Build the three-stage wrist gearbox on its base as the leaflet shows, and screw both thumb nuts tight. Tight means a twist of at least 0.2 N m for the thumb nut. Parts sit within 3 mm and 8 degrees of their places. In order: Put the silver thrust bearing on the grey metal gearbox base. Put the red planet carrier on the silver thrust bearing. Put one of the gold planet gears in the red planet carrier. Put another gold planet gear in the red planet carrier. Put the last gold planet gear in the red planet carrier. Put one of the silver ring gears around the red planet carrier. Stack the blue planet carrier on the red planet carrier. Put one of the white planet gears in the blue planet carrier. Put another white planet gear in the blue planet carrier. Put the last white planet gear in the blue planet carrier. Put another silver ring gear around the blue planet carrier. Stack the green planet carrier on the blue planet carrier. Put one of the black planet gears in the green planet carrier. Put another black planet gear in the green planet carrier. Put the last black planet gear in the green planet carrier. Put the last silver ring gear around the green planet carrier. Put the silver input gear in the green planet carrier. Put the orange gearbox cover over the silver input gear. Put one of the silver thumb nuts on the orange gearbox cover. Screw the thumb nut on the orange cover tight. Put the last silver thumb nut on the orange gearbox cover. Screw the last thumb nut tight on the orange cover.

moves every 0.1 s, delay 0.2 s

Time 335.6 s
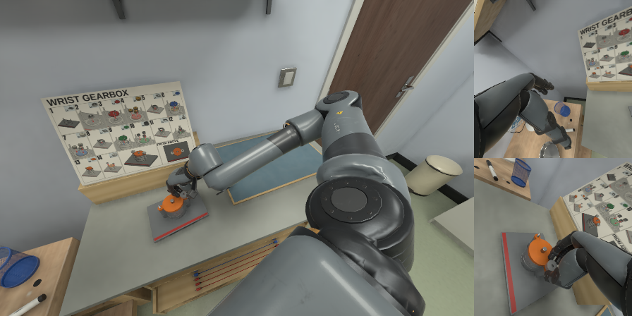C544 R452624330500600501404499528025t518528623i526569625m506569625r486542556e561550340 L390540277500600500589500454096t517513622i529394623m506393625r482393621e386523187 E462545

Rt499491500m500506500r500499506
Rr500500505
Rt500498500
Rt500499500
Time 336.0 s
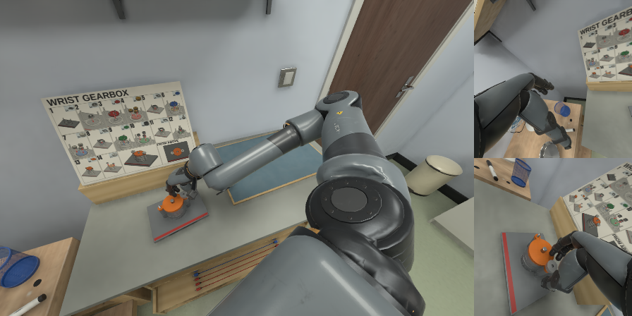C544 R452624330500600501404499528050t517514624i527580625m506580625r487540564e561550340 L390540277500600500589500454096t517513622i529394623m506393625r482393621e386523187 E462545

hold
R498500501
R493502503
R491502504
R494501502
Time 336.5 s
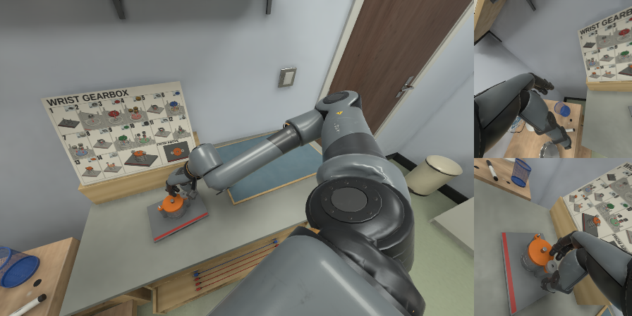C544 R452624330500600501404499528051t517513624i527581625m506581625r487540566e561550340 L390540277500600500589500454096t517513622i529394623m506393625r482393621e386523187 E462545

hold
hold
R501500500
hold
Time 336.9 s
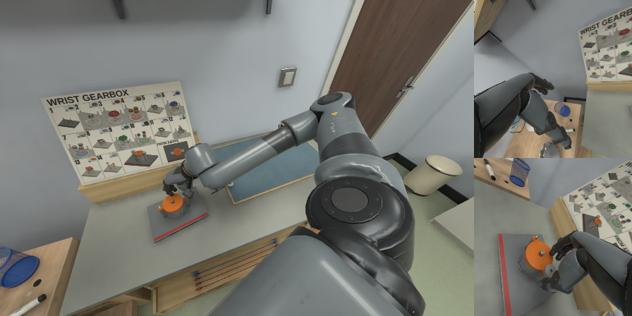C545 R450624331500600501404499528051t517513624i527581625m506581625r487540566e559551340 L390540277500600500589500454096t517513622i529394623m506393625r482393621e386523186 E462545

hold
R497500501500500499500
R494500502
R491500497
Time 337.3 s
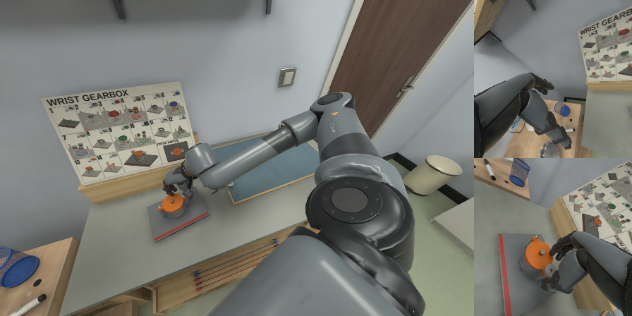C544 R450624332500600501404499528051t517513624i527581625m506581625r487540566e559551340 L390540277500600500589500454096t517513622i529394623m506393625r482393621e386523187 E462545

R490500492
R488499492
R485499495t501504500
R484499502t501506500
